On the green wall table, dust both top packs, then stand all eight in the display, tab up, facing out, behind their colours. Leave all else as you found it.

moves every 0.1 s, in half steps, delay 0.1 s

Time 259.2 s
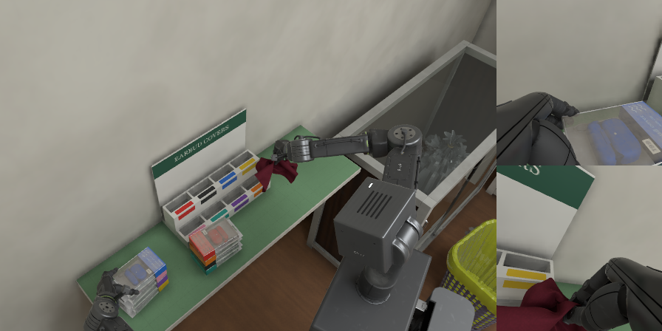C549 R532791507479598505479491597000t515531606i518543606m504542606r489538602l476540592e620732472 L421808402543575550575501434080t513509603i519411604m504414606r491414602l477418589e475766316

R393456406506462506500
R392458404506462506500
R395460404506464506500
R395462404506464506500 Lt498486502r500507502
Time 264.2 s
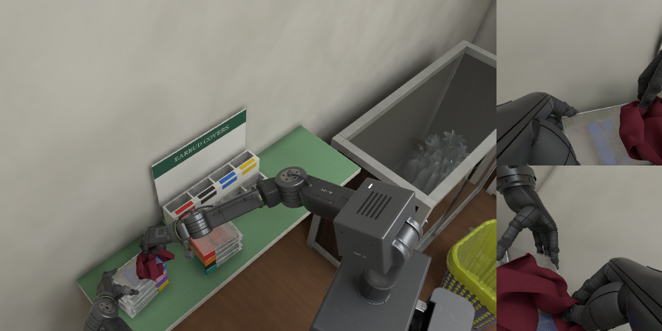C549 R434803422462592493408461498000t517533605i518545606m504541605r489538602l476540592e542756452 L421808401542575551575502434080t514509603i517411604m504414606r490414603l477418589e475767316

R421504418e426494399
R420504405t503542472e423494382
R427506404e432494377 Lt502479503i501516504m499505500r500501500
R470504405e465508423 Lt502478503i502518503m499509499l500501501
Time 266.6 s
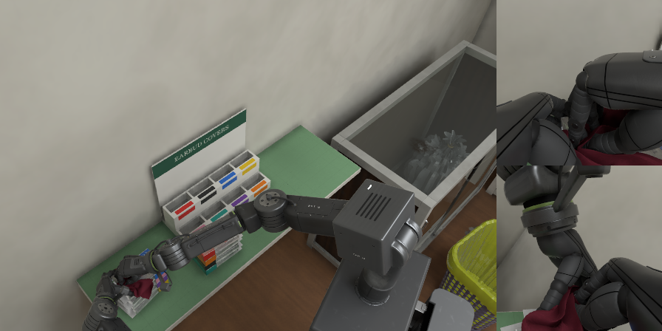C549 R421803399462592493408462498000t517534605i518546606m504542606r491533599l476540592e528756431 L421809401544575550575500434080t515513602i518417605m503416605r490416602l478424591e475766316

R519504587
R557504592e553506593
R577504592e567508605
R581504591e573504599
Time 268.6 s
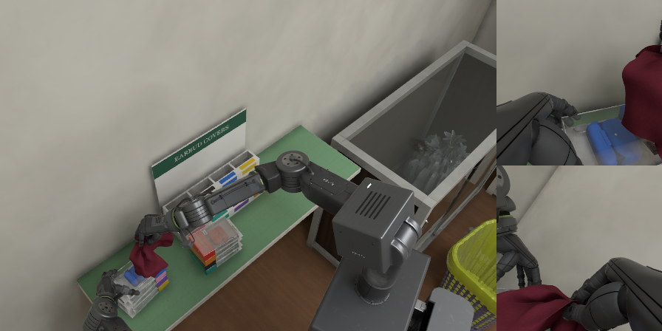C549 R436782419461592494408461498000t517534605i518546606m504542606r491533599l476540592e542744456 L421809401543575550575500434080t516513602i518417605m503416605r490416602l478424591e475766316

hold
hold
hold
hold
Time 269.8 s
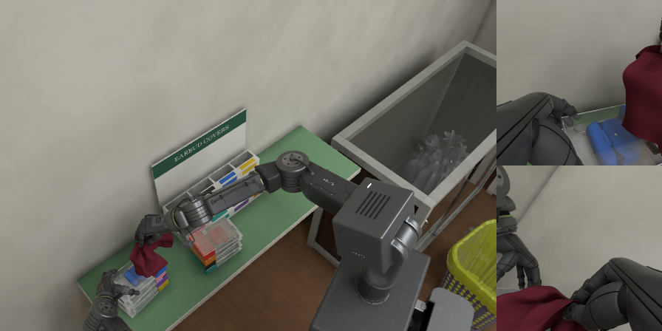C549 R436782419461592494408461498000t517534605i518546606m504542606r491533599l476540592e542744456 L421809401543575550575500434080t516513602i518417605m503416605r490415602l478424591e475766316

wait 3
R523542501
R541580500
R552600500
R547590497
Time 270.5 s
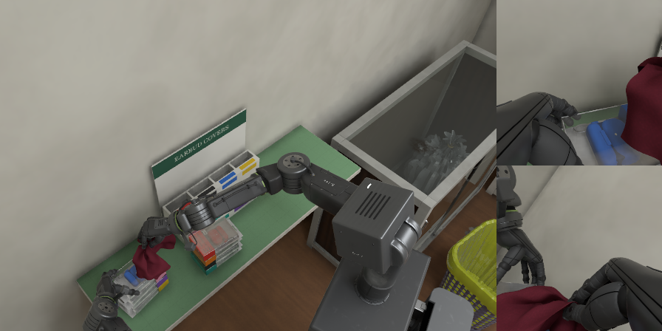C549 R439787419461592494408461498000t517534605i518546606m504542606r491533599l476540592e544748457 L421809401543575550575500434080t516513602i518417605m503416605r490415602l478424591e475766316

R528572492
R506558486
R477538464e471522464
R453522442e447512445
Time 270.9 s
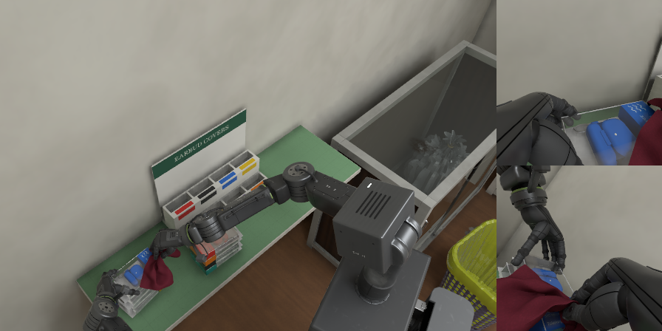C549 R444800418461592494408461498000t517534605i518546606m504542606r491533599l476540592e548757457 L421809401543575550575500434080t516513602i518417605m503416605r490415602l478424591e475766316

R438508426e434506431
R432502421e430502421
R430502418e430498412
R434500422 Lt498470505
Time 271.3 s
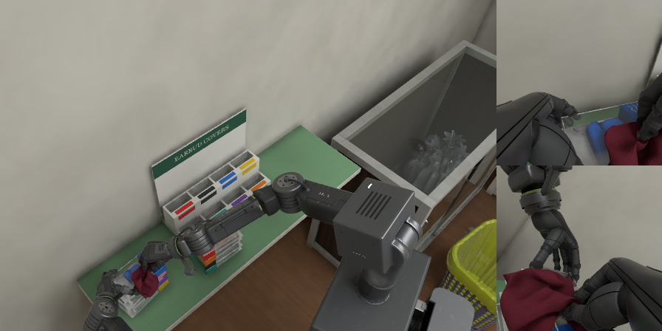C549 R436803408462592494408461498000t517534605i518546607m504542606r491533599l476540592e539758447 L421809401543575550575500434080t516513602i518417605m503416605r490415602l478424591e475766316

R463500441
R495502469
R529502511
R554500545
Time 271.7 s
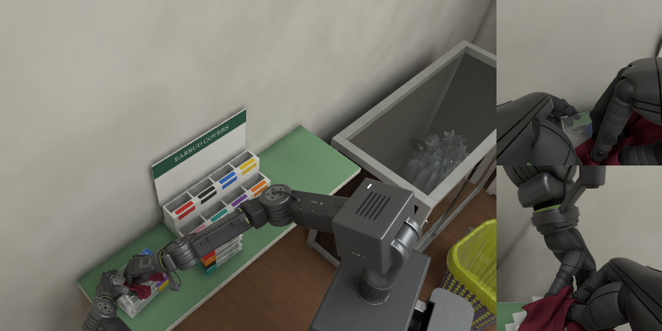C549 R428803398462592494408462498000t517534605i518546606m504542606r491533599l476540592e532758437 L420809401544575550575500434080t515513602i518416605m503416605r490415602l478424591e475766316

R565500568
R570500577e565500576
R572502578e566496575
R568498574e565490568
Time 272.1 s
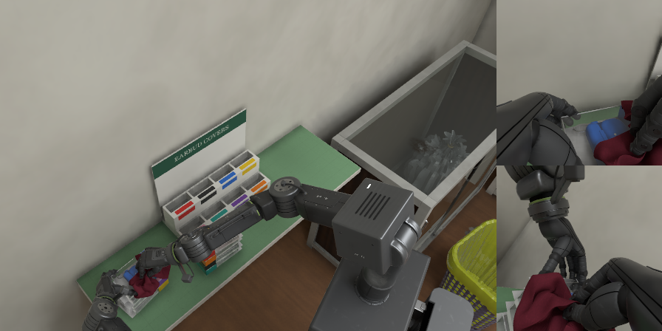C549 R437803407461592494408461498000t517534605i518546607m504542606r491533599l476540592e540760447 L421809401543575550575500434080t515513603i518416605m503416605r490415602l478424591e475766316

R551484556e548482553
R529464536e526472536
R497436523500500500500e498456521
R470416518e476440509
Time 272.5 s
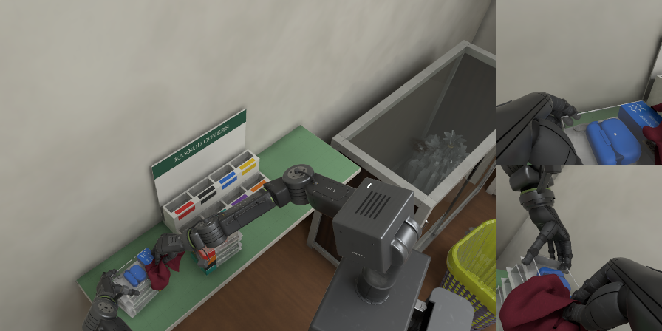C549 R446801416461592494408461498000t517534605i518546607m504542606r491533599l476540592e549758457 L421809401543575550575500434080t516513603i518416605m503416605r490415602l478424591e475766316

R452404516e460428499
R449404513
R462430509
R480460505
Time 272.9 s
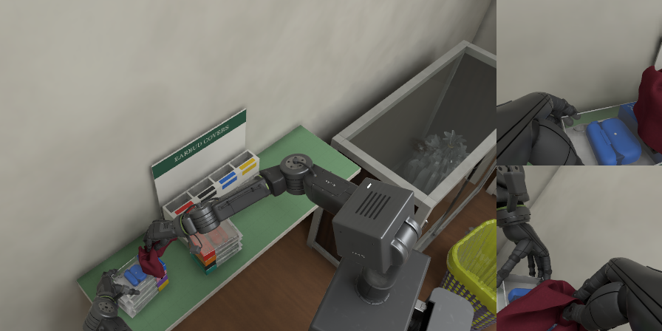C549 R440787419461592494408461498000t517534605i518546607m504542606r491533599l476540592e545747458 L421809401543575550575500434080t516513603i518416605m503416605r490415602l478424591e475766316

hold
Lt496470504
hold
hold
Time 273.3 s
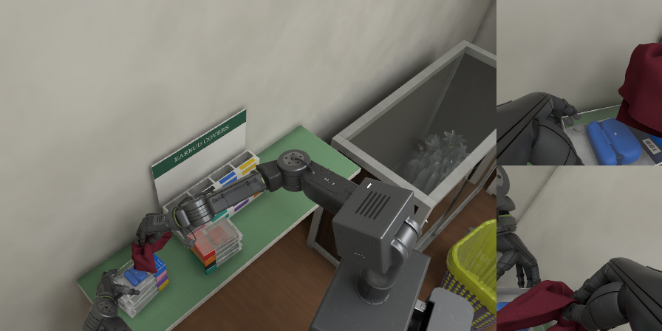C549 R437782420461592494408461498000t517534605i518546607m504542606r491533599l476540592e543744457 L421809401543575550575500434080t516513603i518416605m503416605r490415602l478424591e475766316

hold
hold
hold
hold
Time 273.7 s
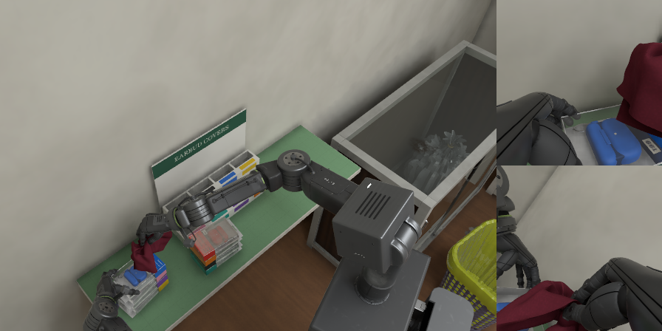C549 R437782420461592494408461498000t517534605i518546607m504542606r491533599l476540592e543744457 L421809401543575550575500434080t516512603i518416605m503416605r490415602l478424591e475766316

hold
Lt495471504i499518501m500511500l499501500
hold
R503500500 Lt495476504i499516501m500509500l500501501
R524496510497504506500 L503502497t498490502i500506501m500504500r500501500l499500500
R553490527494508514500 L502498496t501500500i500499500m500499500r500499500l500499500
R584480542492514521500 L502496496t500501499i500499500m500499500
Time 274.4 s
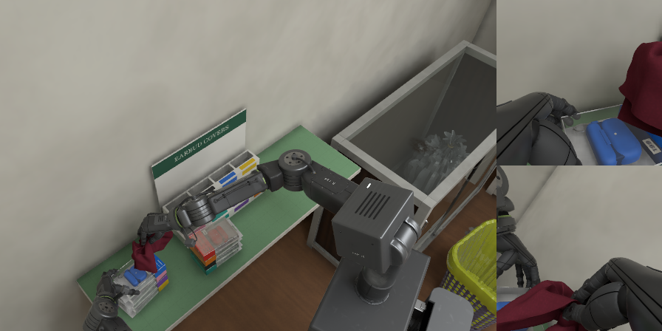C549 R439781421460591494409460500000t517534605i518546607m504542606r491533599l476540592e544744458 L421809401543575550575500434080t516513603i518416604m503416605r490415602l478424591e475766316

R605468552491516522500 L502496496t500501499i500498500m500498500r500498500l500498500
R618458556492516521500 L503494497t499501498i500498500m500498500r500497500l499497499
R622452558494516517500e622500555 L502492496t500504498i500497500m500495500r500495499l499496499
R623452559496516510500 L496472490t498509494i499487494m500488495r500488495l498487494
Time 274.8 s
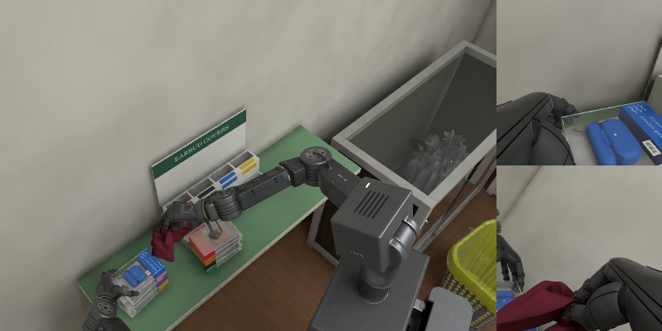C549 R455776429449586494414449509000t517534605i518546607m504542606r491533599l476540592e560750467 L420808401544575550575500434080t516514601i519413604m503413605r490412602l479422591e475766315

R623456559497514506500 L489446483t497514491i499484491m500487493r500484491l498479486
R622466561497512500500 L503426489501502499500i499486491m500488492e485474473
R623480562500512494500 L530420505504504496500t498503498i500494496m500493496r500494496l499488491e488478467
R615506559502512484500 L566438528506506494500i500498498m500495497r500498498
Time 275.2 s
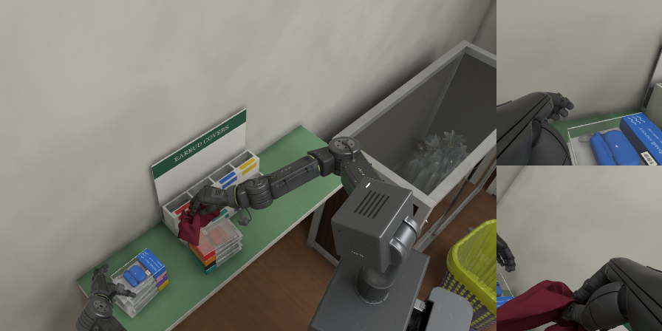C549 R475769439445584497417446517000t517534605i518546607m504542606r491533599l476540592e581747474 L420800399544575550575500434080t514528593i518397596m503399598r490396594l477404580e474764313

R602534555506510475500 L591460549507508493500t499500500m500498499l499497497
R574558540506508472500 L607480563506508494500t500498501
R543568525506506475500 L612488570506506494500i500500501r500500501
R520556509503504483500 L613490575504506496500t500496502m500501500
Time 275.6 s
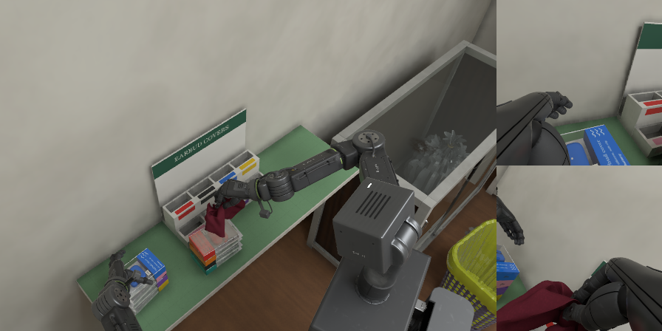C549 R490775448455589502413456521000t517534605i518546607m504542606r491533599l476540592e597741476 L434793407548572550573500431080t513526594i518397595m503396596r490396593l476401577e474764308

R507532502502502490500 L613488575504508496500t499500500i500500501r500500501
L614486573504508496500t499500500i500501500r500501500e506510530
R503502497 L614484570504510496500t500501500
L613490569504510496500
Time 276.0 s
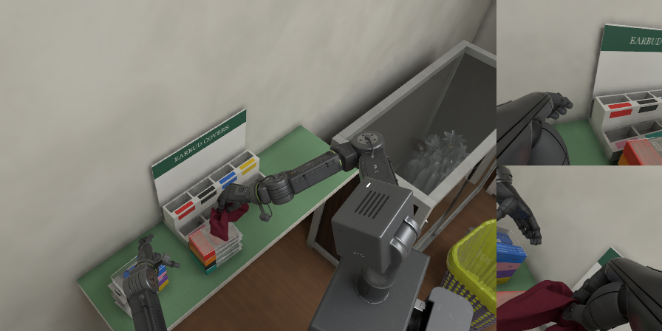C549 R492781449461592503410461521000t517534605i518546607m504542606r491533599l476540592e598742476 L453792420551570550570500429080t512524595i518397596m503397596r490396594l476401577e475767311

L606498567504514496500
L582520551503512497500
L552540531501512499500
L525540512
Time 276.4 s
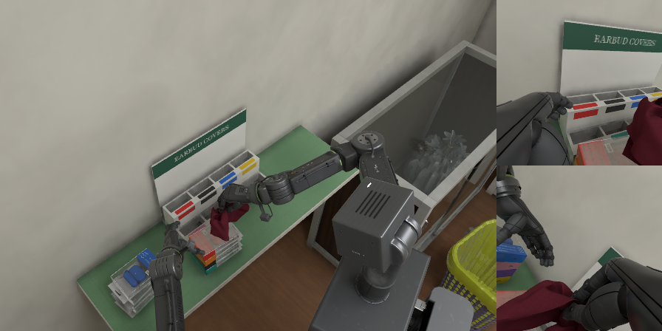C549 R492781449461592503410461521000t517534605i518546607m504542606r491533599l476540592e598743476 L469792430556568547565499424080t513525595i518397596m503397596r490397593l476401577e477769318

L510526502
hold
hold
hold
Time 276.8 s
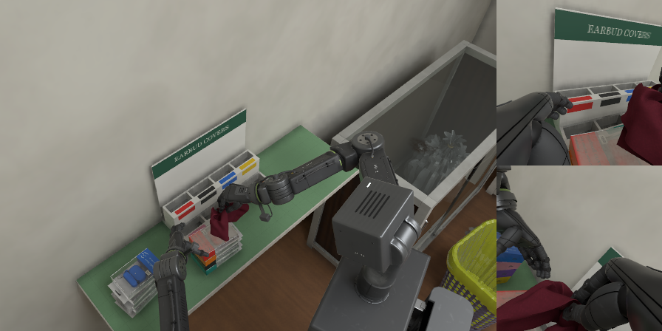C549 R492781448461592503410461521000t517534605i518546607m504542606r491533599l476540592e598743476 L471797431557568546563500422080t513525595i518397596m503397596r490397593l476401577e479771320

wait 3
R502498496
hold
hold
R502498496
hold
hold
L507524504503502500500
L514546512503504500500
L518556513
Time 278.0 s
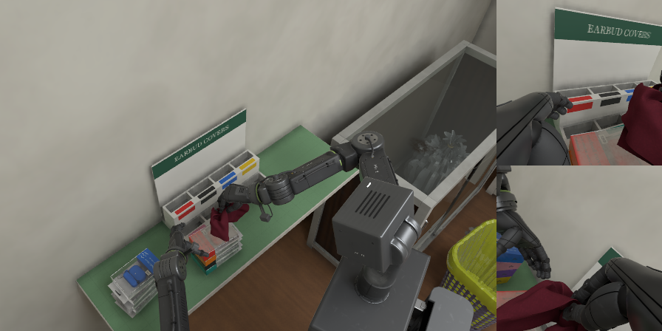C549 R492781448461592503410461521000t517534605i518546607m504542606r491533599l476540592e598743476 L471798432557568546563500422080t513525595i518397596m503397596r490397593l476401577e479772320

L515550513500504500500
L514538509500504500500
L510528507t500497502i500502502m500501502r500502502l500503502
L507516504t500492504i500507505m500507505r500508505l500508506
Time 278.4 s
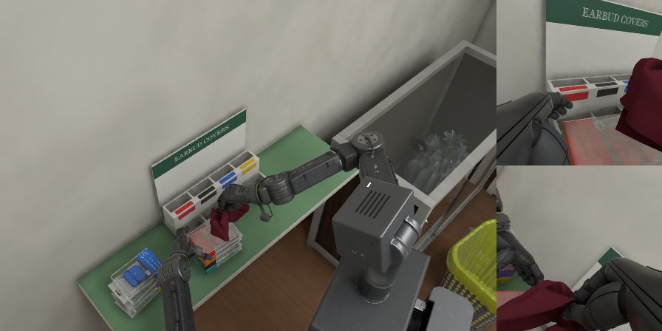C549 R492781448461592503410461521000t517534605i518546607m504542606r491533599l476540592e598743476 L474806434559567545561500421080t513525595i518397596m503397596r490397593l476401577e483775323

L504508502t500488507i500511508m500511508r500511507l500511508
L503504500i500513507m500512507r500512507l500510507
L504502499t500493504i500512506m500512505r500511504
L504502499i500503502m500506502r500504502
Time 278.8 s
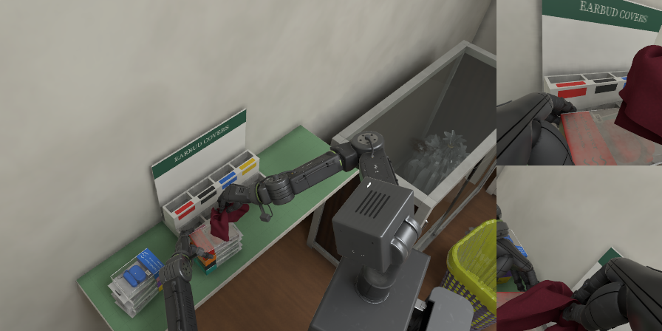C549 R492781448461592503410461521000t517534605i518546607m504542606r491533599l476540592e598743476 L474809435559567545560500420080t513515601i518407602m503406603r490406600l477414587e484776325

L504502499i499500500m500506500r500505501l500502501
L504504499m500501500r500506500l500504502
Lt500489503i499507502m500502500r500505500l500501501
Lt500479505i499512504m500503501r500501500
